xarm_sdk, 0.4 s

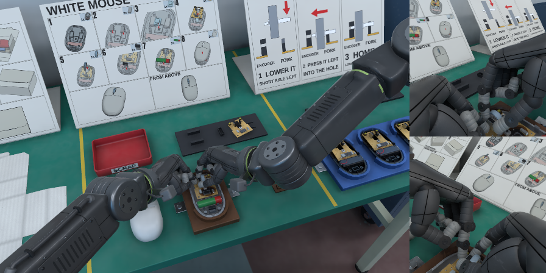R 474 70 35, 14 45 -88, 98 5 18, 0, tips 24 33 103, 15 54 106, 6 38 52, -9 36 47, -18 35 43. L 482 93 34, -19 -56 -80, -85 50 -15, 0, tips 18 -37 68, 14 -41 105, 6 -36 63, -8 -34 55, -19 -33 50. Camera 124 236 596, 60 -30 -74, -47 -88 -3
right.set_servo_cartesian([473.8, 70.3, 35.4, 168.2, -25.7, 98.2])
right.set_gripper_position(5)
right.move_thumb(24.2, 32.7, 102.7)
right.move_index(14.9, 53.7, 105.7)
right.move_middle(5.6, 37.9, 52.4)
right.move_ring(-8.9, 35.8, 47.0)
right.move_little(-18.5, 34.8, 42.7)
left.set_servo_cartesian([481.9, 92.6, 34.4, -169.4, -35.2, -126.7])
left.set_gripper_position(0)
left.move_thumb(17.7, -37.0, 67.6)
left.move_index(14.4, -40.8, 104.8)
left.move_middle(5.7, -36.4, 62.8)
left.move_ring(-8.3, -33.7, 55.4)
left.move_little(-18.8, -32.5, 49.9)

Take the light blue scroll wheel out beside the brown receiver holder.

right.set_servo_cartesian([474.0, 55.9, 32.3, 165.8, -24.3, 103.5])
right.move_thumb(14.4, 37.6, 100.7)
right.move_index(15.2, 41.5, 102.2)
right.move_middle(5.6, 37.9, 52.3)
right.move_ring(-8.6, 36.1, 47.3)
right.move_little(-18.2, 34.8, 42.6)
left.set_servo_cartesian([483.9, 92.8, 28.5, -170.0, -34.9, -126.2])
left.set_gripper_position(3)
left.move_thumb(18.3, -37.7, 67.8)
left.move_index(10.4, -53.8, 106.8)
left.move_ring(-8.3, -33.8, 55.6)
left.move_little(-18.8, -32.3, 50.3)
